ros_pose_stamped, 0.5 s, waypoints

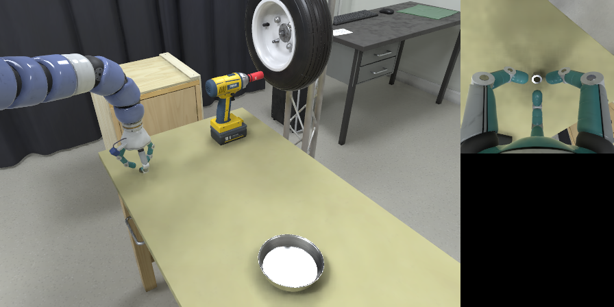R 585 147 18, 0 0 -100, 0 100 0, 32, tips 0 -24 133, 20 12 132, -20 12 132. Camera 363 -807 716, 41 71 -57, 85 -52 -2
pose: {position: {x: 0.5848, y: 0.1471, z: 0.0177}, orientation: {x: 0.000, y: -1.000, z: 0.001, w: 0.001}}
gripper: {position: 0.0317}
thumb: {thumb_x: 0.0000, thumb_y: -0.0242, thumb_z: 0.1325}
index: {index_x: 0.0205, index_y: 0.0119, index_z: 0.1324}
middle: {middle_x: -0.0205, middle_y: 0.0119, middle_z: 0.1324}

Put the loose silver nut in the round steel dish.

pose: {position: {x: 0.5852, y: 0.1475, z: -0.0024}, orientation: {x: 0.000, y: -1.000, z: 0.001, w: 0.000}}
gripper: {position: 0.0320}
thumb: {thumb_x: 0.0000, thumb_y: -0.0247, thumb_z: 0.1324}
index: {index_x: 0.0214, index_y: 0.0116, index_z: 0.1323}
middle: {middle_x: -0.0214, middle_y: 0.0116, middle_z: 0.1323}
